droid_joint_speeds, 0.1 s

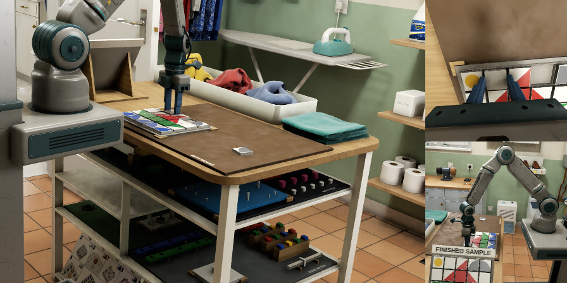R joints 7 41 18 111 -23 31 34, 530 60 36, 0 0 -100, -12 -99 0, 41. Torso joints 530. Base. Camera -800 -1265 523, 72 62 -30, 67 -74 8

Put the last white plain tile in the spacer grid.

[0.00, 0.00, 0.00, 0.00, 0.00, 0.00, 0.00, 0.67, 0.000, 0.000, 0.000, 0.00]
